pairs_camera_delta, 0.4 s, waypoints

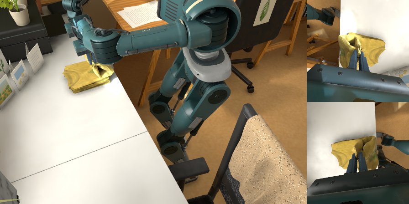R -321 -263 1275, 6 68 73, 90 -35 25, 7. L -269 -182 1205, -1 55 84, -91 34 -24, 7. Base. Camera 931, 1 -66 -75

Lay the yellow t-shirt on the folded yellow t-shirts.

R: position x=-43 y=+42 z=+20 rotation rx=+1.8 ry=+2.7 rz=-1.8 grip=-3 | L: position x=-43 y=+43 z=+19 rotation rx=+1.4 ry=+2.1 rz=-2.0 grip=-3 | base forward=+0 left=+0 turn_left=+0.0
